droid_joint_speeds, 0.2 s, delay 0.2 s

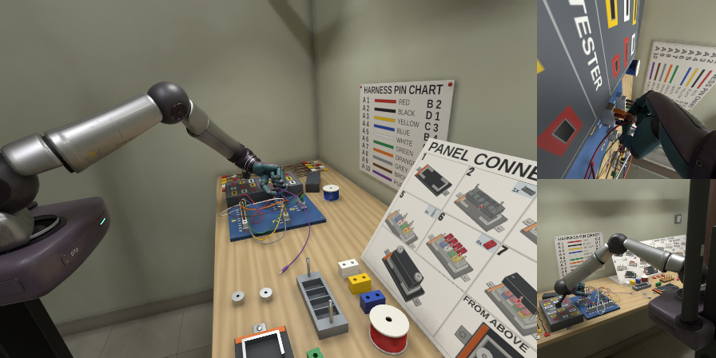R joints -30 74 28 59 -93 87 62, 611 253 58, 0 -82 -57, 100 0 0, 0, tips 17 38 106, 19 53 108, 6 45 63, -10 43 55, -22 42 50. Torso joints 663. Base. Camera 482 -495 405, 13 93 -35, 98 -18 -12

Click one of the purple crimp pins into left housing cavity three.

[-0.03, 0.02, 0.00, -0.04, 0.01, 0.01, -0.01, 1.00, 0.000, 0.000, 0.000, 0.000, 0.000, 0.000, 0.000, 0.000, 0.000, 0.000, 0.000, 0.000, 0.000, 0.000, 0.000, 0.000, 0.000, 0.000, 0.00]
